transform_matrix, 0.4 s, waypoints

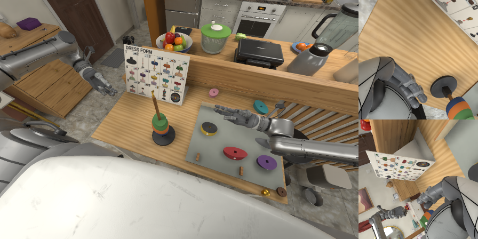R 467 -76 244, -24 84 49, 43 55 -72, 101, tips 9 -7 134, 25 110 135, 7 110 135, -11 44 71. L 426 469 225, -31 -95 -7, -2 -7 100, 27, tips 14 -23 134, 25 -66 137, 7 -67 137, -11 -43 72. Base. Camera 119 22 655, 49 16 -86, 31 -95 0
right matrix: 0.870 0.428 -0.244 0.467 -0.034 0.548 0.836 -0.076 0.491 -0.719 0.491 0.244; gripper: 0.101; thumb: 0.009 -0.007 0.134; index: 0.025 0.110 0.135; middle: 0.007 0.110 0.135; ring: -0.011 0.044 0.071
left matrix: 0.951 -0.022 -0.308 0.426 -0.308 -0.070 -0.949 0.469 -0.001 0.997 -0.073 0.225; gripper: 0.027; thumb: 0.014 -0.023 0.134; index: 0.025 -0.066 0.137; middle: 0.007 -0.067 0.137; ring: -0.011 -0.043 0.072
base: 0.000 0.000 0.000

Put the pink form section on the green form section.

right matrix: 0.870 0.427 -0.244 0.467 -0.035 0.549 0.835 -0.075 0.491 -0.719 0.492 0.244; middle: 0.007 0.111 0.135; ring: -0.011 0.043 0.070
left matrix: 0.951 -0.022 -0.308 0.427 -0.308 -0.071 -0.949 0.470 -0.001 0.997 -0.074 0.225; middle: 0.007 -0.066 0.137
base: 0.000 -0.015 0.057
